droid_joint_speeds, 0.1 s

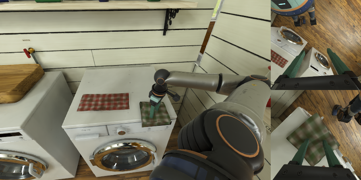R joints 106 107 -116 122 79 -81 15, 275 -455 868, 5 -1 -100, -5 100 -1, 50. L joints 133 38 -96 97 127 -105 63, 368 163 1182, 0 0 -100, 0 100 0, 80. Torso joints 331. Camera 93 -66 1362, 49 -60 -63, -78 -63 0

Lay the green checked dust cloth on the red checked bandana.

[0.00, 0.00, 0.00, 0.00, 0.00, 0.00, 0.00, 0.38, 0.00, 0.00, 0.00, 0.00, 0.00, 0.00, 0.00, 0.00, 0.000]
